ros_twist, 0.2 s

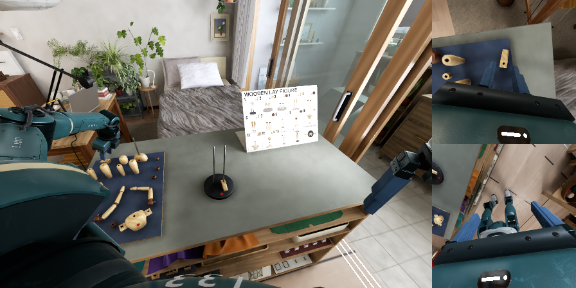R 327 -133 363, 0 0 -100, 0 -100 0, 110. L 330 764 60, -16 40 -90, 92 39 1, 34. Base. Head 31 38. Camera 103 45 571, 67 41 -62, 52 -86 0

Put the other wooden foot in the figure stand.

right_twist: {linear: {x: 0.000, y: 0.000, z: 0.000}, angular: {x: 0.00, y: 0.00, z: 0.00}}
right_gripper: {position: 0.110}
left_twist: {linear: {x: 0.000, y: 0.001, z: -0.004}, angular: {x: -0.02, y: 0.02, z: 0.01}}
left_gripper: {position: 0.034}
cmd_vel: {linear: {x: 0.000, y: 0.000}, angular: {z: 0.00}}
head: {pan: 0.00, tilt: 0.00}
